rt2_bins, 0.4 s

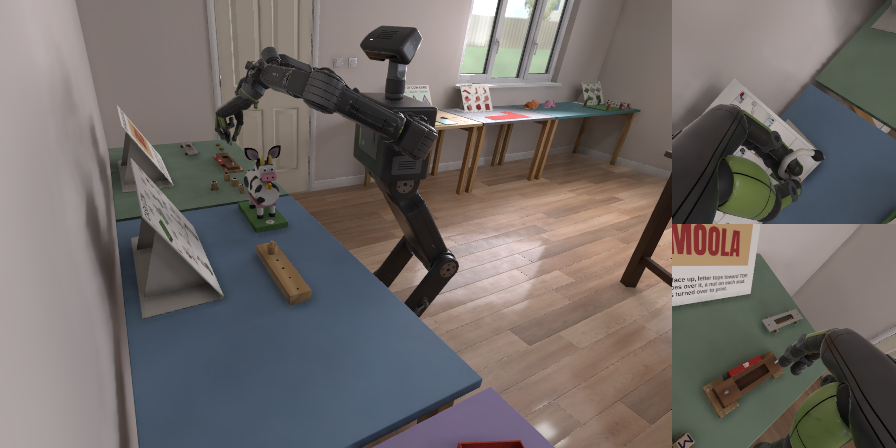R 448 -516 331, 6 -7 -100, 64 -76 9, 76, tips 15 1 124, 24 92 125, 6 92 125, -10 41 66, -22 39 60. L 550 -69 307, 1 -1 -100, -100 9 -2, 2, tips 15 -37 124, 24 -51 125, 7 -56 125, -10 -43 56, -22 -42 51. Base. Camera 617 1206 650, -29 -84 -46, -95 30 6

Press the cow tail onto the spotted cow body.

0 128 128 128 128 128 128 53 128 128 128 128 128 128 128 128 128 128 128 128 128 128 128 92 72 113 126 128 126 255 128 127 127 128 128 128 128 129 128 128 128 128 128 128 128 128 128 128
